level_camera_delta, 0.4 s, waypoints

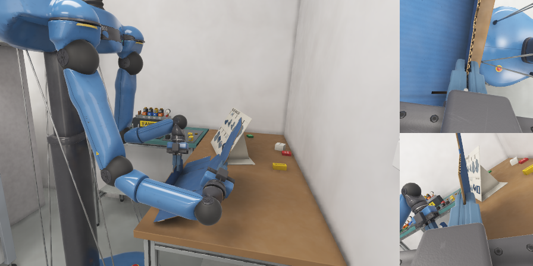R 90 321 787, 25 -20 95, 91 39 -16, 2. L -95 448 1045, -2 90 -43, -98 6 17, 7. Base. Camera 507, 1 25 97, 100 -3 0

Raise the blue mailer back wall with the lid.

R485512504498499486498 L502499499501500501494 B500500500
